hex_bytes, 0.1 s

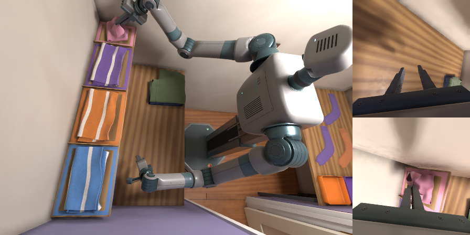R -195 738 813, -67 73 14, 74 68 2, 4. L -40 1076 107, -25 85 47, -32 -53 79, 46. Base. Camera 1202, 16 92 35, 98 -17 0

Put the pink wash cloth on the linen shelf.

80A8277F57EB8077F5F96800800800800800800A47800800800
